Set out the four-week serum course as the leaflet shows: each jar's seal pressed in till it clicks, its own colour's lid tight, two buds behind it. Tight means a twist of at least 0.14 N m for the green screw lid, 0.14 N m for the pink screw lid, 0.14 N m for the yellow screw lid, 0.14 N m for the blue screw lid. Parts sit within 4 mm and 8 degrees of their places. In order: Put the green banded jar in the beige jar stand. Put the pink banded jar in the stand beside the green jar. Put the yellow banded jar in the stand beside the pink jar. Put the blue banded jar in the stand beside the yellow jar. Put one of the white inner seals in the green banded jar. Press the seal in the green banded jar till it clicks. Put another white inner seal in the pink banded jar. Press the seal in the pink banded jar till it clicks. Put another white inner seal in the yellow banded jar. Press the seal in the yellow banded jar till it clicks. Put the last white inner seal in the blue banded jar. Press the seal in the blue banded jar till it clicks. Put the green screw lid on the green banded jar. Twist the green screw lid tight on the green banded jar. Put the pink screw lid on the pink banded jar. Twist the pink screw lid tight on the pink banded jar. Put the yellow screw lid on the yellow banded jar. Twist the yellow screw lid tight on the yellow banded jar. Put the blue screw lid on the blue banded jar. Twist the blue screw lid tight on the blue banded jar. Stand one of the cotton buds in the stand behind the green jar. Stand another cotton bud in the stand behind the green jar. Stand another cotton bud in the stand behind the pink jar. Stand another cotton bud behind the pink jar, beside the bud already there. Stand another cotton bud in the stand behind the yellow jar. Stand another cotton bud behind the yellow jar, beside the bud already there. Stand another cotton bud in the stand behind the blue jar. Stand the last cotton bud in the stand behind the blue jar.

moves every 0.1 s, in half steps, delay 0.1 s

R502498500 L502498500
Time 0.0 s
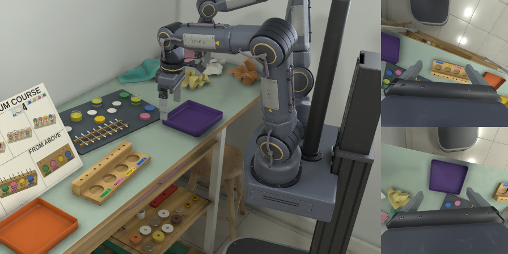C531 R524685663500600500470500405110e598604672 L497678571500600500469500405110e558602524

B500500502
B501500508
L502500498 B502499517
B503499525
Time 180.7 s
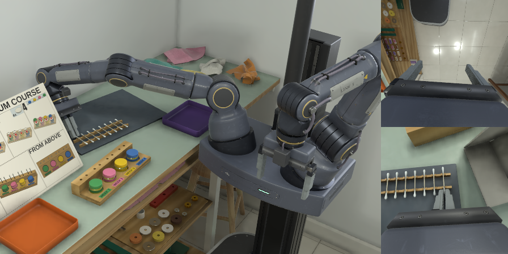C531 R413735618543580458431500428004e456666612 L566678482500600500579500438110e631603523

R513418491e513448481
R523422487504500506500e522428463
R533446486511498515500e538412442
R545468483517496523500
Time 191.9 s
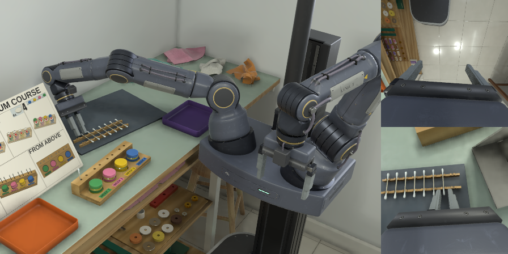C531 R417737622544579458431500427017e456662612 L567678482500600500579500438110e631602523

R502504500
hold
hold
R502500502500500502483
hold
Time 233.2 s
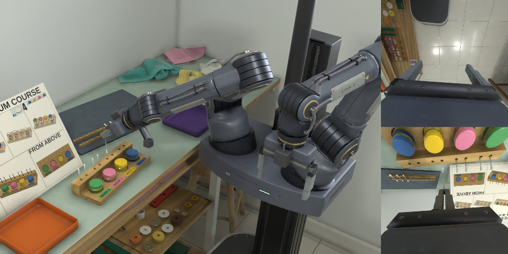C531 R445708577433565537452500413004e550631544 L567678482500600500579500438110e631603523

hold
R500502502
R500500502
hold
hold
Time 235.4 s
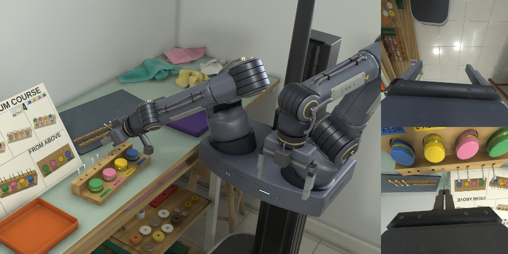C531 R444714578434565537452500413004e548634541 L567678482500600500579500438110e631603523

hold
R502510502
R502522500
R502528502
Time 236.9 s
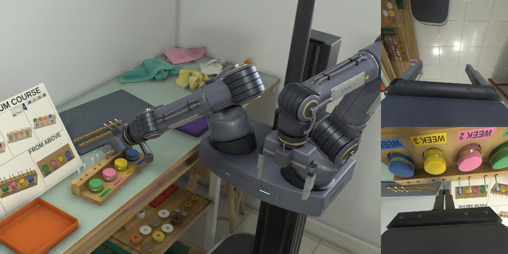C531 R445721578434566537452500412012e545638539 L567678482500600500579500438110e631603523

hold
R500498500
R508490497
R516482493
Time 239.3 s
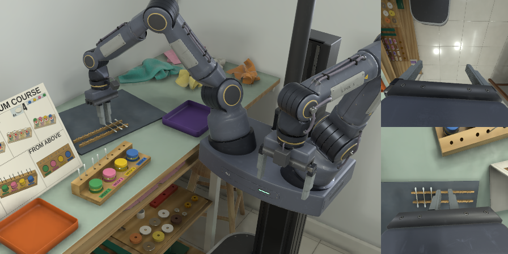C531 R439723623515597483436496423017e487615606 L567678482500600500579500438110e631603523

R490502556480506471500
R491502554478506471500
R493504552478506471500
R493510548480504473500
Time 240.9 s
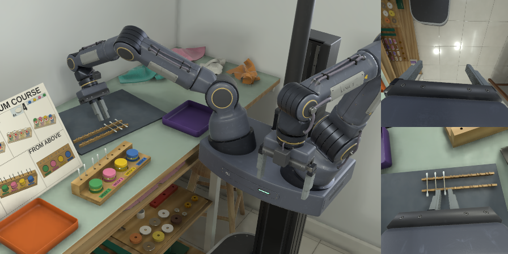C531 R435731641543580458431500428017e463646622 L567678482500600500579500438110e631603523

R504496500
hold
hold
R502512498
R500524498
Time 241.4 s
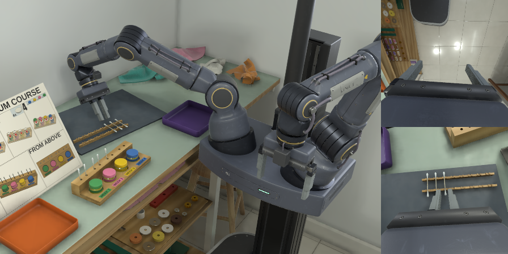C531 R435731641543580458431500428017e463646622 L567678482500600500579500438110e631603523

R500524500
R502518500
R502512500
R502508500
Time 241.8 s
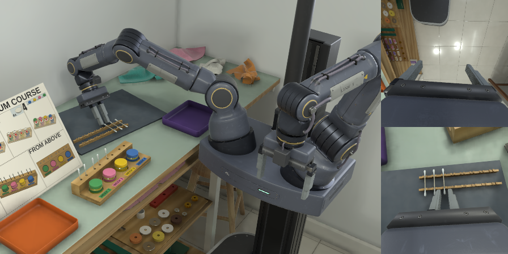C531 R435736641544580458431500428017e461650622 L567678482500600500579500438110e631603523

R502504500
R502502500
hold
R502500500500500500483
hold
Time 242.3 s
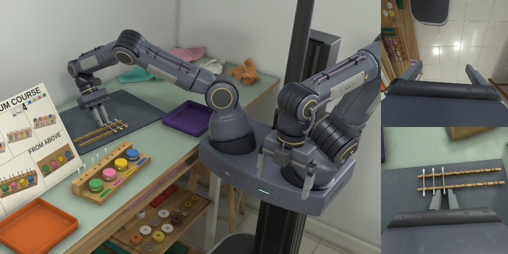C531 R435737641544580458431500428017e461650622 L567678482500600500579500438110e631603523

hold
hold
hold
hold
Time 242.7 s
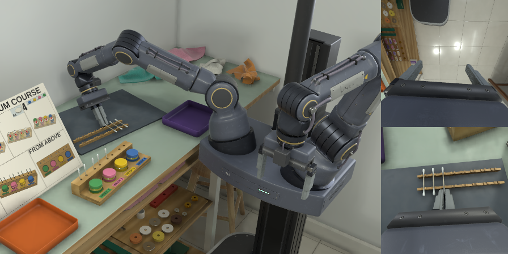C531 R435737641544580458431500428004e461650623 L567678482500600500579500438110e631603523

R504486502
R504462504
R504434496
R507416484e521450479
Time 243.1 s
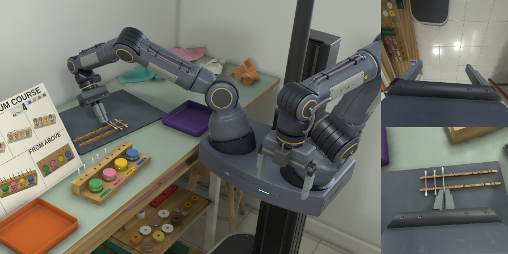C531 R435732641543580458431500428004e462648623 L566678482500600500579500438110e631603523

R510424475506500506500
R508446470515500517500
R510470467522498525500
R513482461526498528500
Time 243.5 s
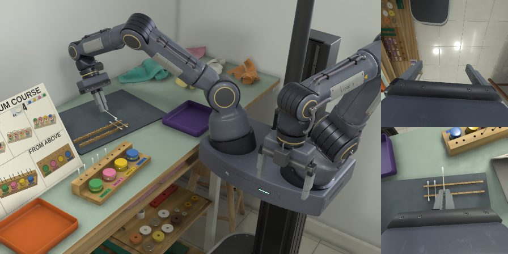C531 R436719636536586464431500428004e469634616 L567678482500600500579500438110e631602523

R513486455526498528500
R513486455526498528500
R513486453526498530500
R513486451526498530500
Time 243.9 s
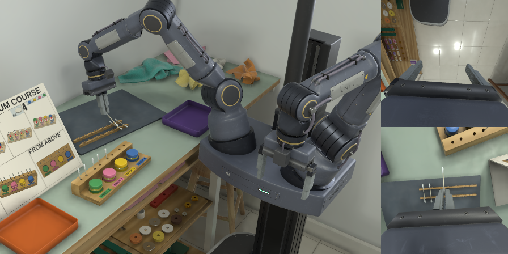C531 R439716626517597484432500427004e484617608 L567678482500600500579500438110e631602523

R513486451526498528500
R511488451524498528500
R511488451524498528500
R511486449526498530500
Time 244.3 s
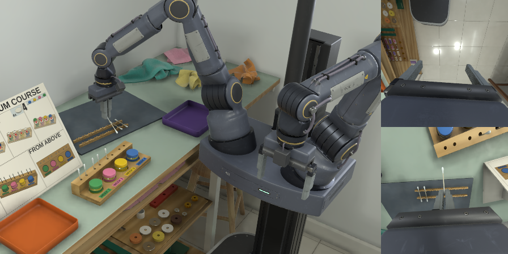C531 R441714615496600503433499426004e501606605 L567678482500600500579500438110e631602523

R511484449526498530500e560486440
R511484451526498530500
R511482451526498530500
R513482451524498528500
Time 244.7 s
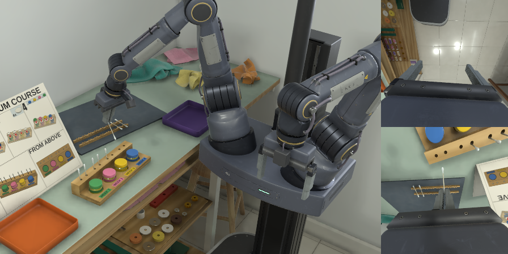C531 R443711604474594522434500425004e514603593 L567678482500600500579500438110e631603523

R515480451524498528500
R513480451526498530500
R513482451526498528500
R511484447524498528500
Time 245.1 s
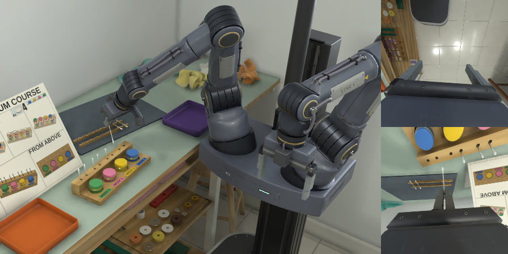C531 R445707593455580539435501424004e531610568 L567678482500600500579500438110e631603523

R511494453520498525500
R510512465517498519500
R509524483509500511500
R504522496
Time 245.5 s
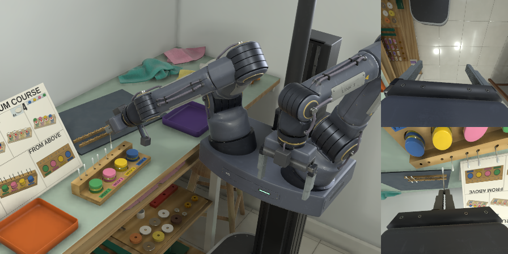C531 R448708583442564550436501423004e548628546 L567678482500600500579500438110e631603523

R502514502
hold
hold
hold
hold
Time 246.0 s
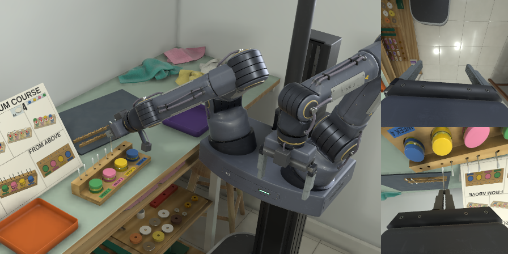C531 R448710583442565550436501423004e547630545 L567678482500600500579500438110e631603523

hold
R500500504
hold
hold
R500500502
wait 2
R502504504
R502510504
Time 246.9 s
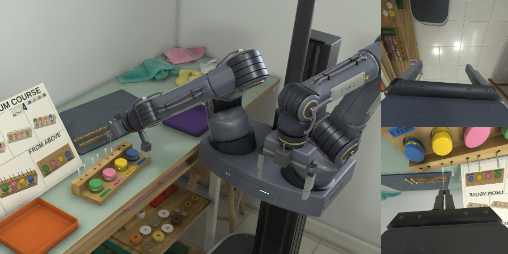C531 R448710584442565550436501423004e547630545 L567678482500600500579500438110e631603523

R502512504
R500510502
R500506502
R502506502
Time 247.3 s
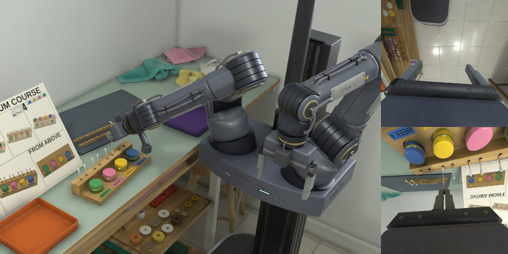C531 R448712584442564550436501423004e546631543 L567678482500600500579500438110e631603523

R502506502
R500506500
R500504500
hold
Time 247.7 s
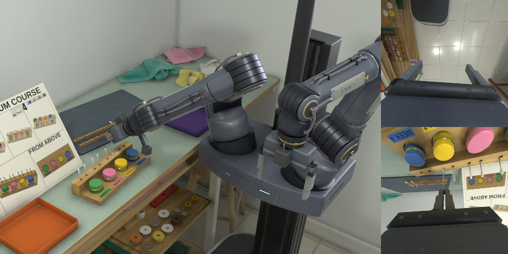C531 R448714584442564550436501423004e546632543 L567678482500600500579500438110e631603523

hold
R500512502
R498524502500500498500
R498530504
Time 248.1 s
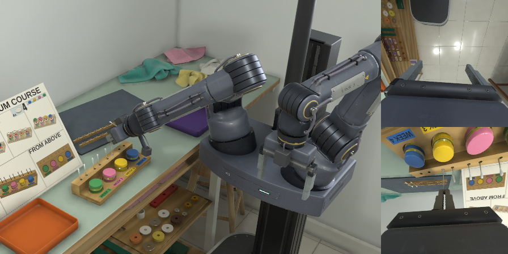C531 R448715584442565550436501423004e545633542 L567678482500600500579500438110e631603523

R498528504498500498500
R500520502
R500510500
R500504500
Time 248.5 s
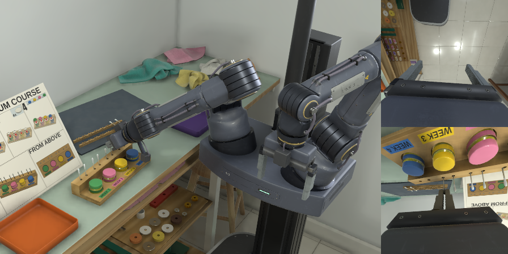C531 R447721584443566549436502423004e542636540 L567678482500600500579500438110e631603523

hold
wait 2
R500498504500500500514
R500500504500500500509
hold
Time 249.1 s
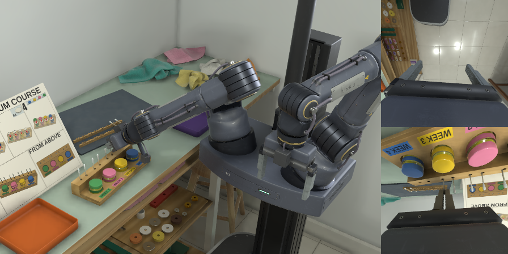C531 R447721584443566549436502423004e542636540 L567678482500600500579500438110e631603523

R502500502
hold
hold
R502494498
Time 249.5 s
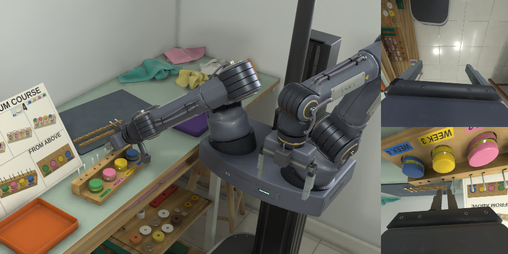C531 R448721584443566549436502423013e542636540 L567678482500600500579500438110e631603523

R508486493
R517480489
R521478487
R514484499496500496504
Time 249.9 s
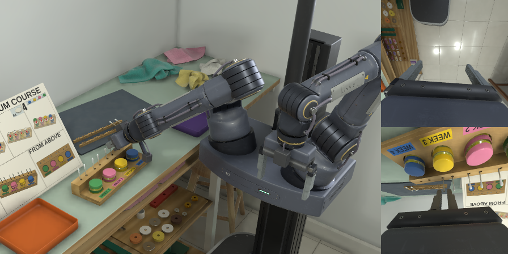C531 R450718582443566549436502423013e547634541 L567678482500600500579500438110e631603523

R503496520489500487500
R493506544481500479500
R488512557478502475500
R488512559476502472500
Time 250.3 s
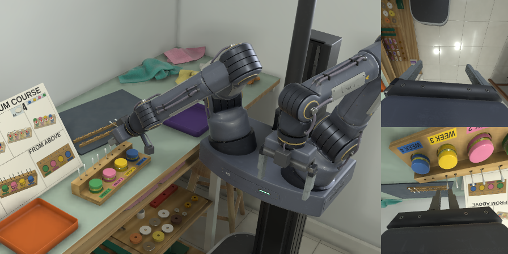C531 R450718587451576542436501423017e534620554 L567678482500600500579501438110e631603523

R490512558474502472500
R492510558476502472500
R492508558476502472500
R490504556476502472500
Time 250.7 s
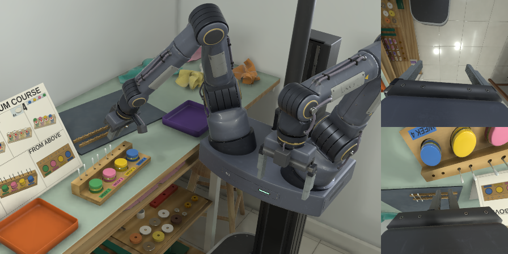C531 R448721600469591527435501424017e514606581 L567678482500600500579500438110e631603523

R490502556476502474500
R490502556476502474500
R490502556476502472500
R490504556476502472500
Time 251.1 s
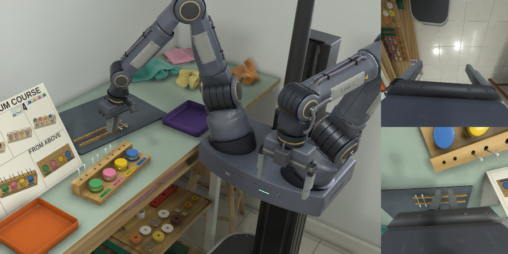C531 R446722610486598512434500425017e506605601 L567678482500600500579500438110e631603523

R492506556478502475500
R492506556476502474500
R490504556476502472500
R490502556476500472500
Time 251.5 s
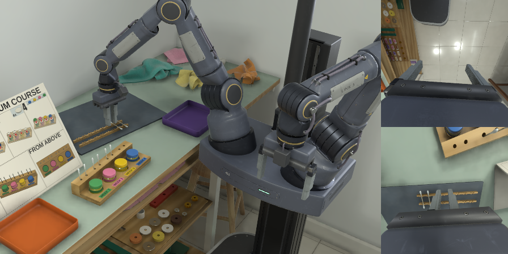C531 R444723622507600493433499426017e494610609 L567678482500600500579500438110e631603523

R490502558476502472500
R492502558476502474500
R492502558476502474500
R492504556476502472500
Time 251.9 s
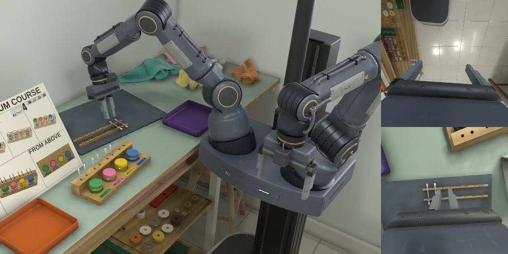C531 R441723634526593475432500427017e479622614 L567678482500600500579500438110e631603523

R493508548476502472500
R496518538479502479500
R498532528
R501534516498500496500
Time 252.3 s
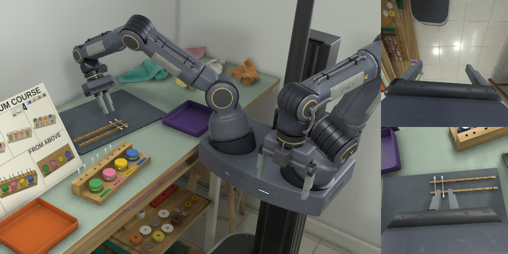C531 R439726644542581459431500428017e467639624 L566678482500600500579500438110e631603523

R504522504
R504510500
hold
hold
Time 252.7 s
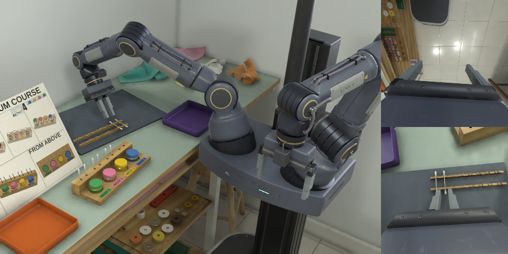C531 R439731646544580458431500428017e464645626 L567678482500600500579500438110e631603523

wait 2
R504498500
R506498500
hold
R504496500
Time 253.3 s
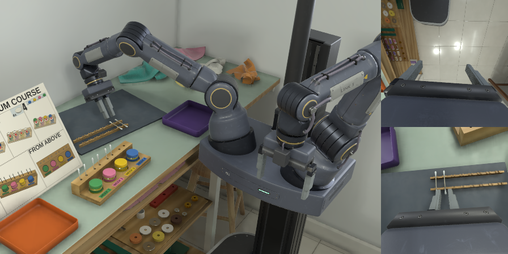C531 R440731646544580459431500428017e465644626 L566678482500600500579500438110e631603523

hold
hold
R502510498
R500522494
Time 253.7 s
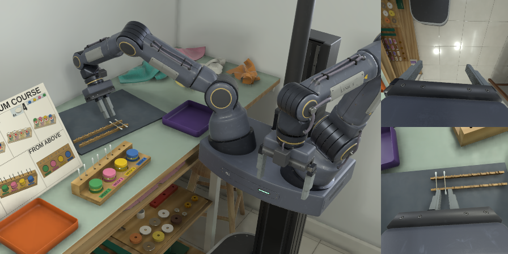C531 R440731646544580459431500428017e465644626 L566678482500600500579500438110e631603523

R500524494
R502518498
R504512500
R504506500
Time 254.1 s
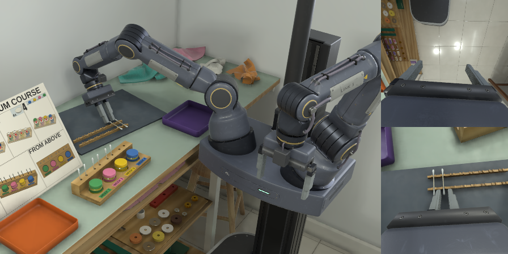C531 R439736645544580459431500428017e463647626 L566678482500600500579500438110e631603523

R502504500
hold
hold
R502500500500500502483
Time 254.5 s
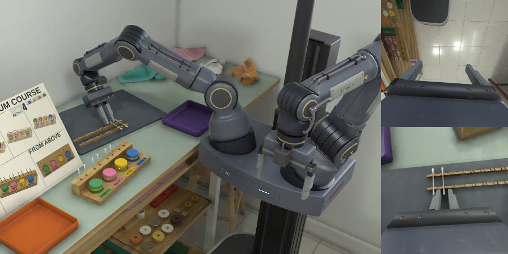C531 R440737645544580459431500428017e463648626 L567678482500600500579500438110e631603523

hold
hold
hold
hold
